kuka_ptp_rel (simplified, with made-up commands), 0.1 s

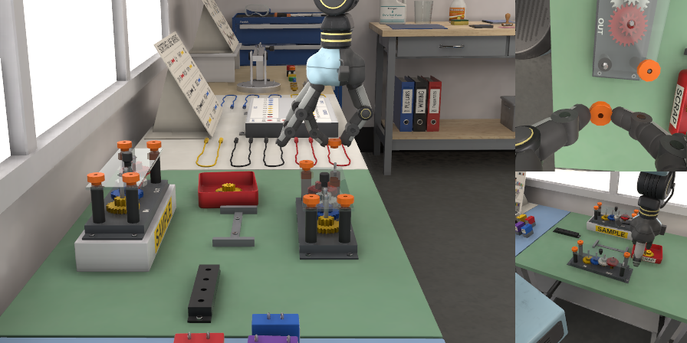R joints 17 30 9 126 -11 25 -17, 572 -82 137, 0 0 -100, 95 31 0, 22, tips 0 -24 175, 30 106 172, 0 21 178, -30 97 175. Torso joints 566. Base. Camera 284 1317 462, 29 -92 -27, -95 -30 -1

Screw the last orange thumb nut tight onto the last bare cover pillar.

PTP_REL {A1 0.81, A2 -0.22, A3 2.50, A4 0.58, A5 -3.07, A6 0.29, A7 -6.67}
GRIP(7.1)
